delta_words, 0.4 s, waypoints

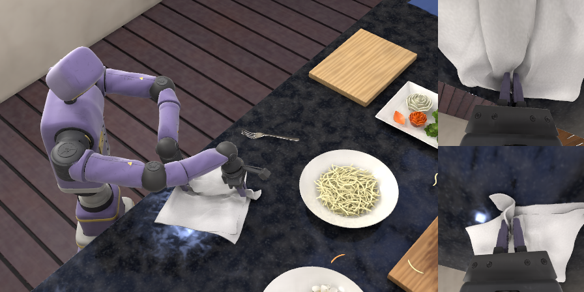R -16 1402 1030, 23 97 -6, -23 0 -97, 8. L -197 1424 1072, 20 98 -7, -32 0 -95, 3. Camera 1440, -5 75 65, 100 6 0

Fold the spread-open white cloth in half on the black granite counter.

R up 2 tipaway 0 open 38 L right 4 down 2 away 10 tipaway 0 open 36
